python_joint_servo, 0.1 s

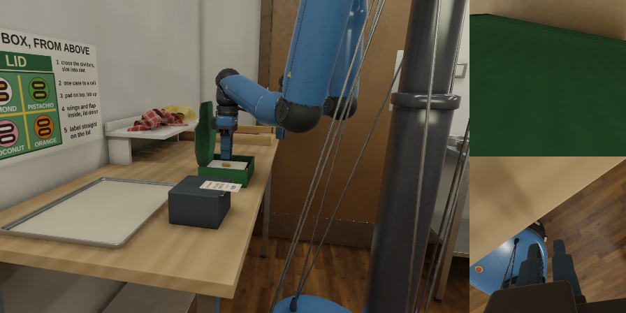R joints 47 -10 119 3 -104 -31, 295 -428 880, 8 -2 -100, -26 -97 0, 14. L joints -40 6 101 -1 -106 50, 383 -34 877, 1 0 -100, 17 -98 0, 24. Torso joints 737. Base. Camera 41 814 1100, 34 -91 -24, -94 -35 3
right.servo_j([0.813, -0.177, 2.070, 0.048, -1.821, -0.536])
right.gripper.move(0.014)
left.servo_j([-0.694, 0.105, 1.760, -0.009, -1.854, 0.867])
left.gripper.move(0.024)
torso.move(0.737)
base.move(0.000, 0.000, 0.000)

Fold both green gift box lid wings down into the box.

right.servo_j([0.813, -0.179, 2.072, 0.048, -1.821, -0.536])
left.servo_j([-0.723, 0.033, 1.901, -0.072, -1.872, 0.883])
